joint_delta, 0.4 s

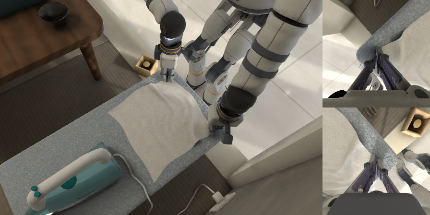R joints 120 -3 75 81 -88 -73 129, 412 82 212, 3 2 -100, -71 -71 -3, 1. L joints 160 13 -13 106 9 -24 -157, 417 328 212, 0 -4 -100, 76 -65 3, 1. Torso joints 313. Camera 725 422 879, -30 -34 -89, -80 60 4

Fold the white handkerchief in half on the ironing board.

R512518502534490516560499 L519504495517517510522499
